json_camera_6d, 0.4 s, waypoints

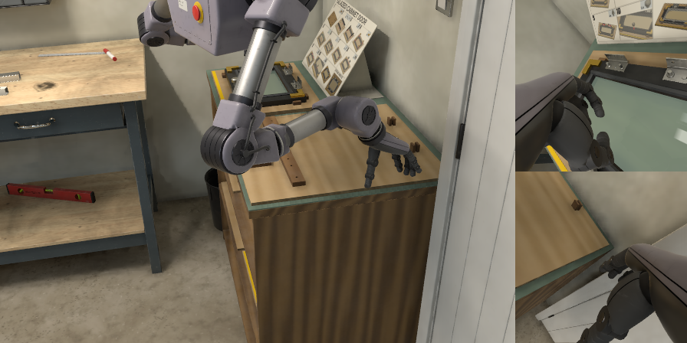R 317 11 1439, 8 90 43, 84 -29 46, 96, tips 15 -12 123, 26 105 124, 5 106 125, -16 106 122, -40 102 103. L -3 -376 2114, -5 90 44, -36 39 -85, 11, tips 15 -28 108, 22 -64 109, 5 -44 74, -11 -40 66, -27 -38 59. Base. Camera 843, -4 -86 -51
{"right": {"position": [0.317, 0.011, 1.439], "rotation": [-0.538, -0.321, 0.779, 0.839, -0.291, 0.459], "gripper": 0.096, "thumb": [0.015, -0.012, 0.123], "index": [0.026, 0.105, 0.124], "middle": [0.005, 0.106, 0.125], "ring": [-0.016, 0.106, 0.122], "little": [-0.040, 0.102, 0.103]}, "left": {"position": [-0.003, -0.376, 2.114], "rotation": [0.932, 0.198, -0.304, -0.359, 0.391, -0.848], "gripper": 0.011, "thumb": [0.015, -0.028, 0.108], "index": [0.022, -0.064, 0.109], "middle": [0.005, -0.044, 0.074], "ring": [-0.011, -0.040, 0.066], "little": [-0.027, -0.038, 0.059]}, "base": [0.000, 0.000, 0.000]}

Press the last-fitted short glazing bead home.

{"right": {"position": [0.317, 0.011, 1.439], "rotation": [-0.538, -0.321, 0.779, 0.839, -0.291, 0.460], "gripper": 0.096, "thumb": [0.015, -0.012, 0.123], "index": [0.026, 0.105, 0.124], "middle": [0.005, 0.106, 0.125], "ring": [-0.016, 0.106, 0.122], "little": [-0.040, 0.102, 0.103]}, "left": {"position": [-0.007, -0.408, 2.197], "rotation": [0.995, -0.064, 0.072, 0.093, 0.465, -0.880], "gripper": 0.012, "thumb": [0.016, -0.028, 0.108], "index": [0.023, -0.064, 0.109], "middle": [0.005, -0.044, 0.074], "ring": [-0.011, -0.040, 0.066], "little": [-0.027, -0.038, 0.059]}, "base": [0.000, 0.000, 0.000]}
